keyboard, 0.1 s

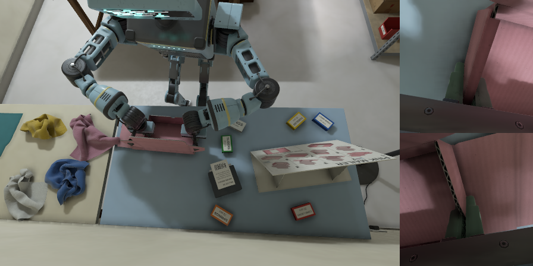R -314 945 337, -2 100 1, -100 -2 9, 2. L -78 957 314, -2 100 -1, -100 -2 10, 9. Base. Camera 980, -6 94 34, 100 6 0

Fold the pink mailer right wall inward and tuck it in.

R> z18 L> x2
